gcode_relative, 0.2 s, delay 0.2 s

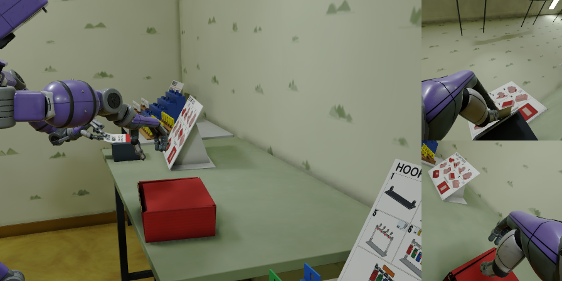R 554 -257 975, 22 13 -97, 84 47 26, 43, tips 15 18 124, 21 76 125, 4 76 125, -13 77 122. L 471 412 901, 76 -47 -44, -37 24 -90, 0, tips 15 -38 124, 17 -50 125, 6 -44 69, -10 -40 61. Base. Camera 330 -1659 1305, 27 94 -21, 96 -28 -3

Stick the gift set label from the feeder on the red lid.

T2 G91 G1 X-0.2 Y-0.5 Z21.8
